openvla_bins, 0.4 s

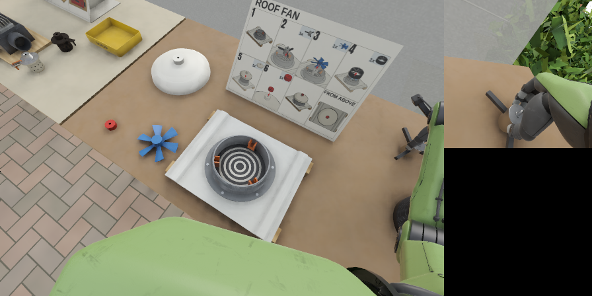R 593 -10 648, 0 46 89, 97 -20 11, 33, tips 15 22 124, 24 69 126, 7 70 125, -10 42 57. Base. Camera 619, 0 -46 -89

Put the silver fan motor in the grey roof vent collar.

128 114 101 128 128 128 47 129 130 127 128 127 127 127 126 127 128 129 127 128 128 128
